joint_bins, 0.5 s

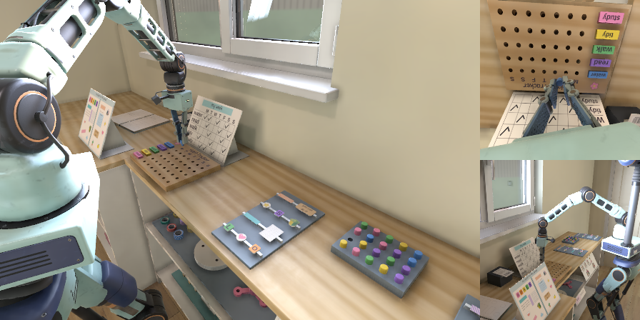R joints -62 56 -9 74 10 51 15, 362 511 855, -1 1 -100, -58 81 1, 14. Torso joints 380. Base. Camera 204 -481 1281, 33 82 -48, 92 -38 -2

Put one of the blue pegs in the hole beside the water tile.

118 150 128 96 130 137 150 14 128 128 128 128
